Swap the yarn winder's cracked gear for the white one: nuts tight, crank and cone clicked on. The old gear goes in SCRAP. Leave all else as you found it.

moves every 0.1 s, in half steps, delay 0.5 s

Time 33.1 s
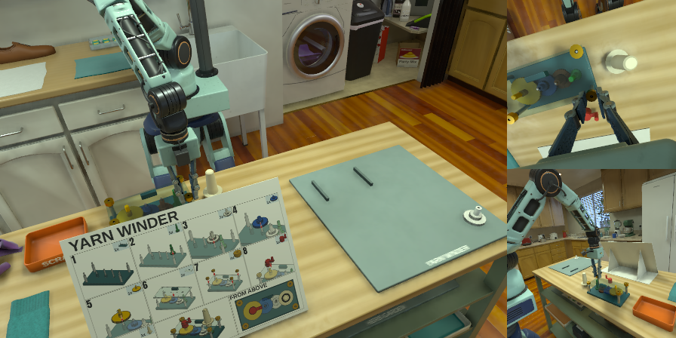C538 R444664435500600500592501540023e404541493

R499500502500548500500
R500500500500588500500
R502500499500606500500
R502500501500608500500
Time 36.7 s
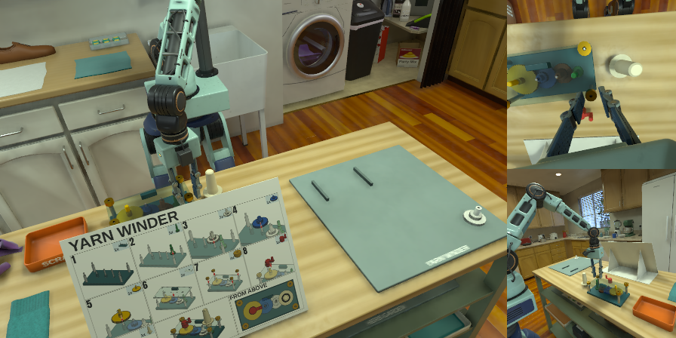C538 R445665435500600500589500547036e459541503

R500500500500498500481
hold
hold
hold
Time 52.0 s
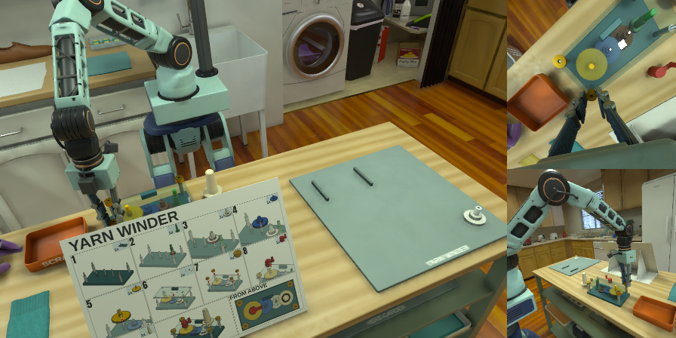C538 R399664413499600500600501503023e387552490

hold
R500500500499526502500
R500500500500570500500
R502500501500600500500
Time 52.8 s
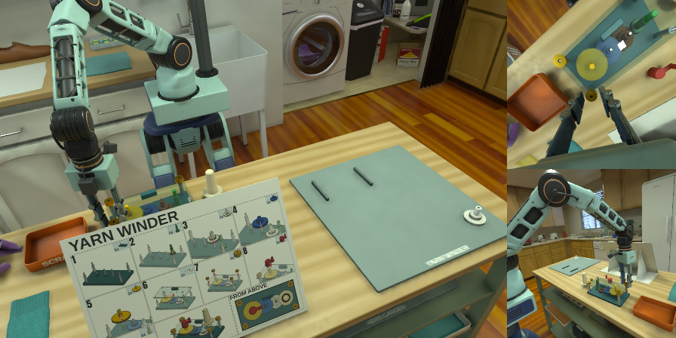C538 R399665413500600500600500497035e387552490

R501502498500608500500
R500500500502608501500
R500498500502610501500
R500498500500610500500
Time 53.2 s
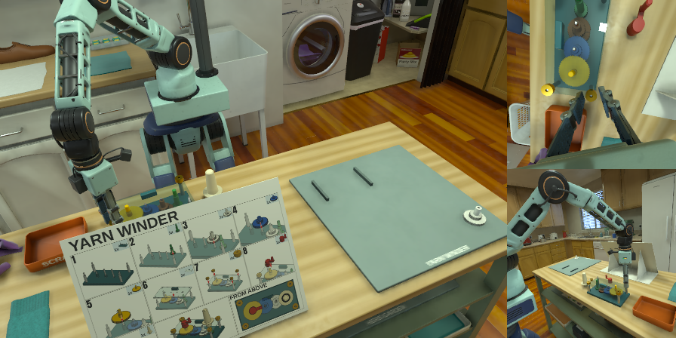C538 R400665413500600500568500427036e394549489

R499500502499612502500
R499502502500610500500
R500500500500610500500
R500498500500608500500
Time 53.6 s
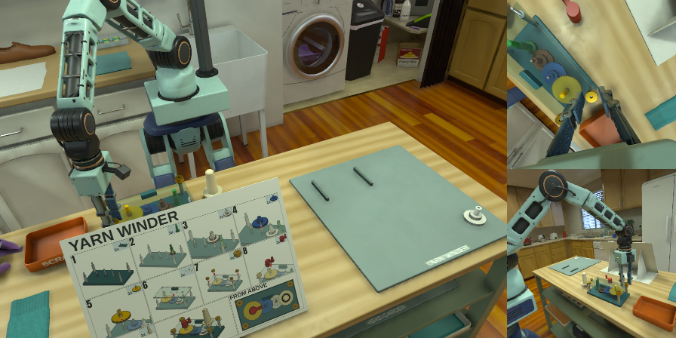C538 R400665413500600501492501400036e401548487

R500500500500610500500
R500500500502610501500
R500500500502610501500
R500500500500610500500
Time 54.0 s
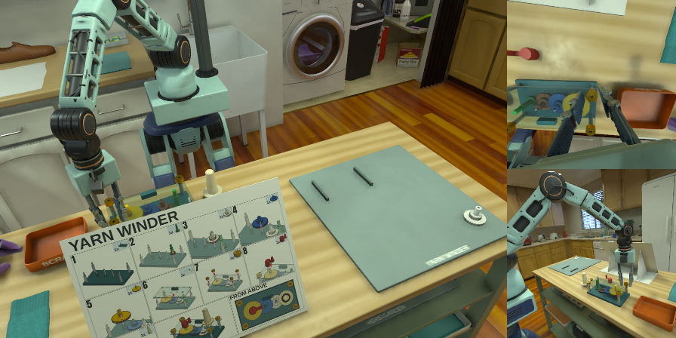C538 R400665413501600500420501440036e408546487

R500500500500610500500
R500500500500610500500
R500500500500610500500
R499500502500612500500
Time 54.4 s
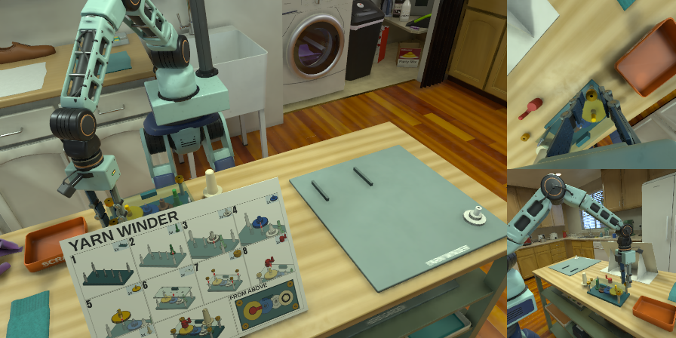C538 R399665413501600500402501519036e415547485

R500500500500610500500
R500502500502608501500
R500502500502608501500
R501500498499610502500
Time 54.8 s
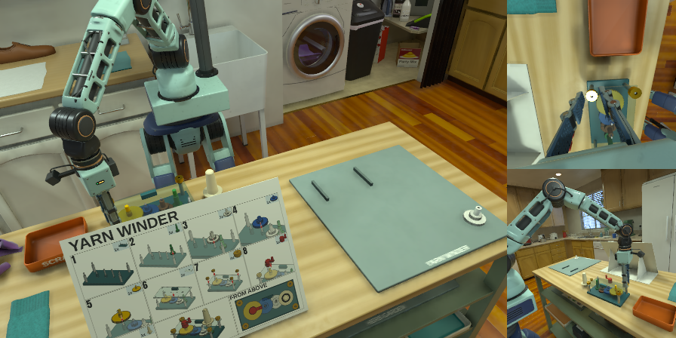C538 R399665413501600500448501585036e422547484

R500500500499610502500
R502500501500608500500
R500500500500610500500
R500500500500610500500
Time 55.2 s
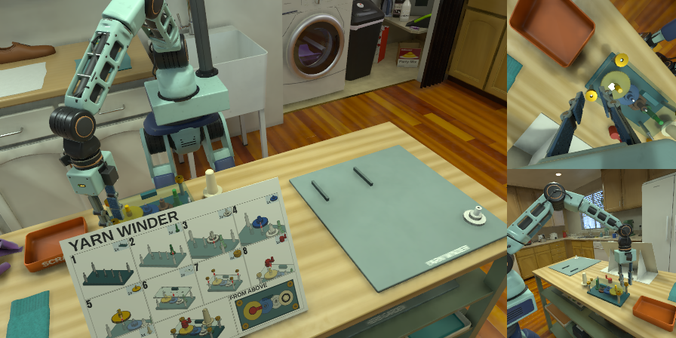C538 R399665414500600500529500596036e430550482

R500500500500612500500
R500502500500584500500
R500500500500542500500
hold
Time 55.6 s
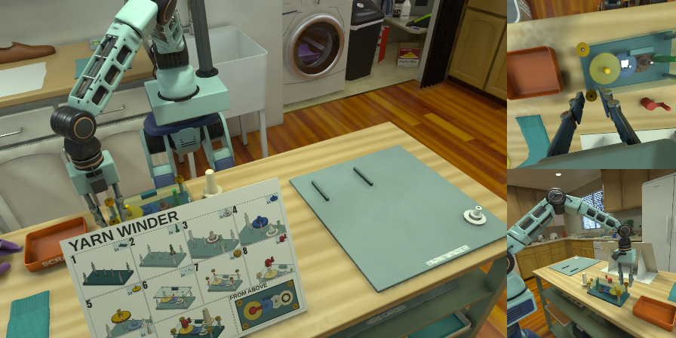C538 R399665413500600500590500543036e437553481

hold
hold
R500500500500498500481
hold
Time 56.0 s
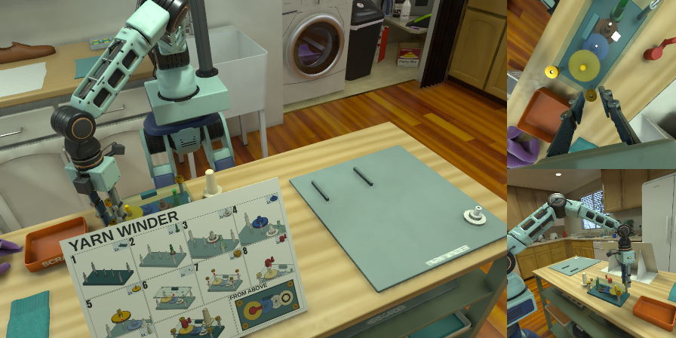C538 R400665413500600500595500468036e443556480

hold
hold
hold
hold
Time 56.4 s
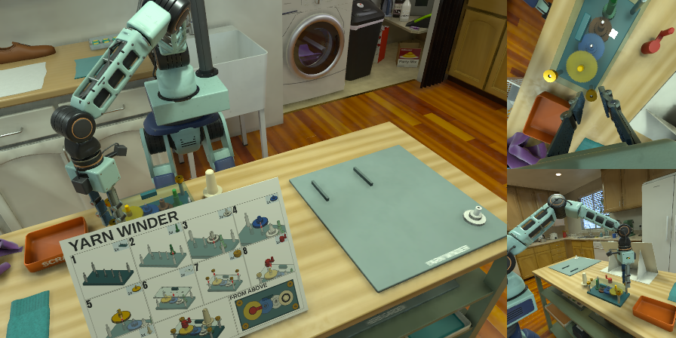C538 R399665414500600500593500464036e443557480

R500500500500476500500
R500502500500432500490
R500502500500400500500
R500502500500392500500
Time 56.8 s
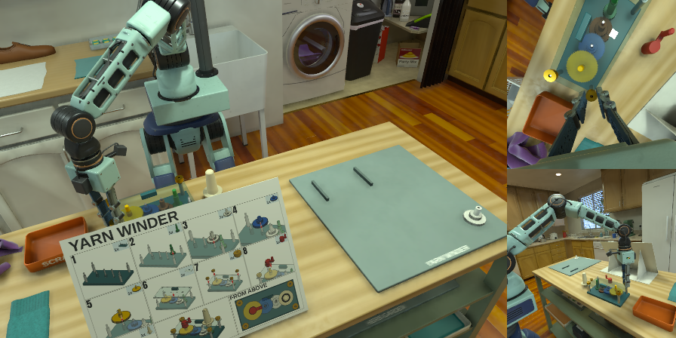C538 R399665414500600500593500464024e443556480

R500502500500388500500
R500502500500390500500
R502502501500390500500
R502502501500392500500
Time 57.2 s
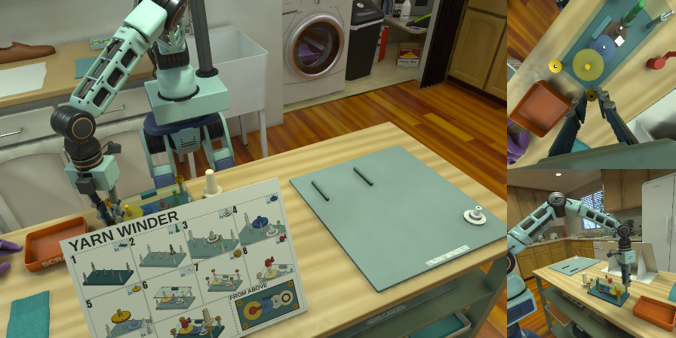C538 R399665414500600500600500497024e441555480

R502502501501390498500
R500502500501390498500
R500502500501390498500
R500502500501392498500
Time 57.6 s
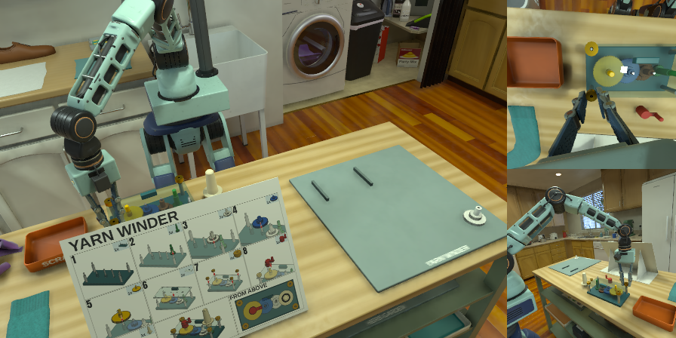C538 R399665414499600500568501573024e434551482

R500502500500392500500
R502502501500390500500
R500502500500388500500
R500502500502390499500
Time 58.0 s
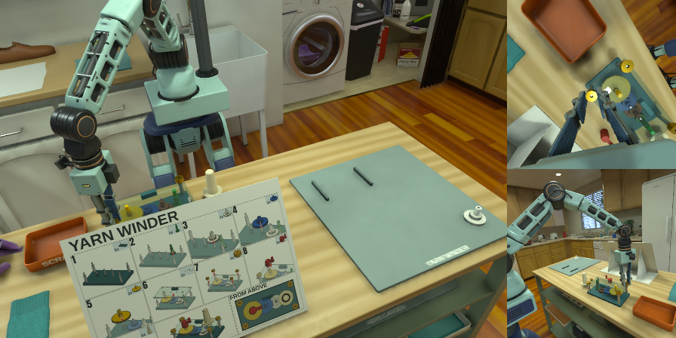C538 R399664413500600499491500600024e427549483

R500500500502392499500
R500502500500392500500
R500502500500388500500
R500502500500390500500
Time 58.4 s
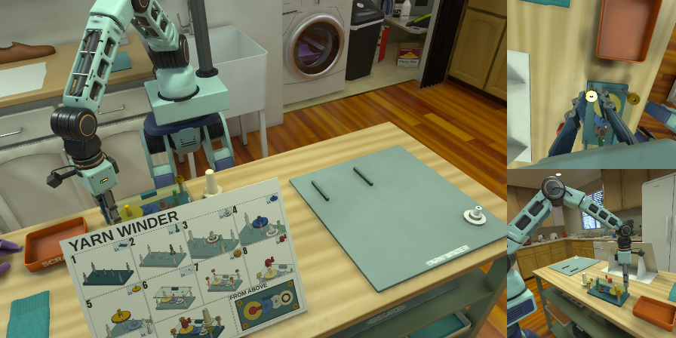C538 R399664413500600499420500561023e420547485

R500502500500390500500
R500502500501390498500
R500502500501388498500
R500502500500390500500
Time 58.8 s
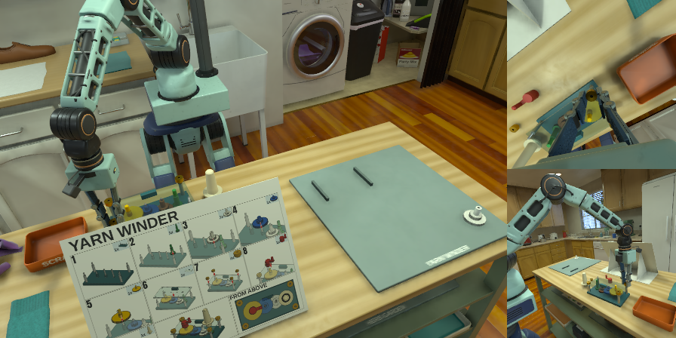C538 R399664413500600500402500482023e413546486

R500502500500390500500
R500504500500390500500
R500504500501392498500
R500504500501388498500
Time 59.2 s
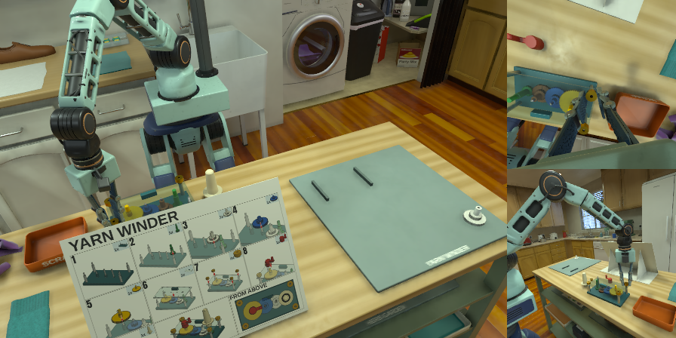C538 R400664413500600500448500415023e406547487

R500504500500390500500
R502504501500390500500
R502504501500390500500
R502504501500390500500
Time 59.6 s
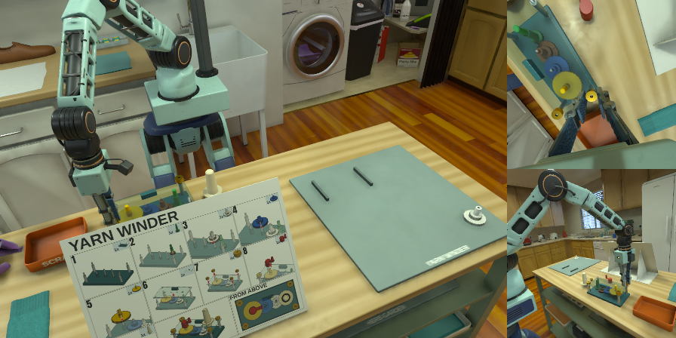C538 R400664413499600500528500404023e399548488

R502504501500414500500e462520501
R502504501501458498500
hold
hold
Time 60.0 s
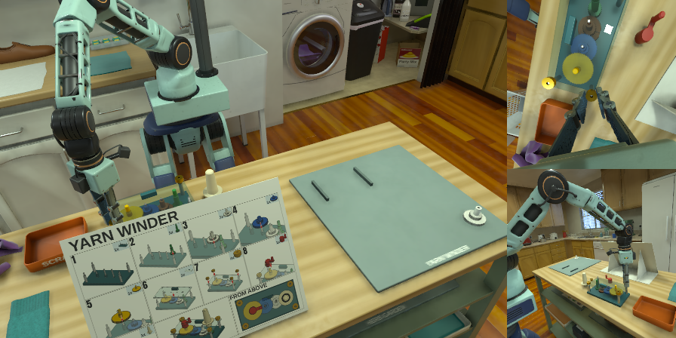C538 R399664414499600500590501457023e392550489

R502504501502502501515
R502504501502502501512
hold
hold
